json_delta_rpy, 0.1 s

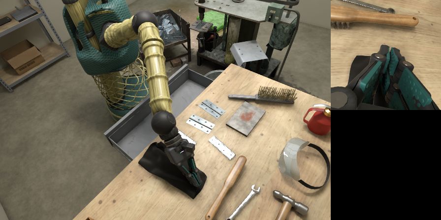R 491 -1211 938, 37 -66 -65, -85 -52 5, 3. Camera 469 -1481 1673, -7 63 -77, 99 -4 -13

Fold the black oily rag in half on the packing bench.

{"arm": {"position": {"x": -0.7, "y": 0.3, "z": 1.7}, "grip": 0.03}}
